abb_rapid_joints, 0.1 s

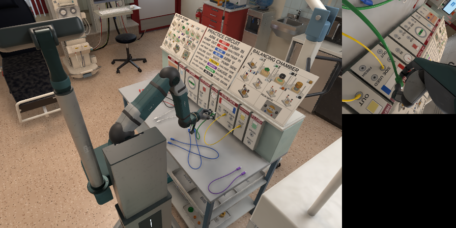R joints 83 49 119 -71 -87, 99 -620 1062, -51 -85 -14, 86 -51 -3, 4, tips 16 33 106, 19 59 108, 7 45 62. Torso joints 771. Base. Camera -675 202 1978, 65 -41 -64, -54 -84 0
MoveAbsJ [83.4,49.0,118.9,-70.6,-86.6], vmax, fine, tool0;
g_MoveTo 4.5;
Set_thumb [15.9,32.8,106.1];
Set_index [18.8,59.0,107.8];
Set_middle [6.5,45.5,62.4];
Set_torso [771.5];
Set_base [0.0,0.0,0.0];

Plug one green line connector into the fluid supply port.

MoveAbsJ [84.5,47.2,116.4,-56.8,-86.5], vmax, fine, tool0;
g_MoveTo 0.0;
Set_thumb [18.2,47.7,97.9];
Set_index [22.8,39.9,94.7];
Set_middle [6.6,45.5,62.5];
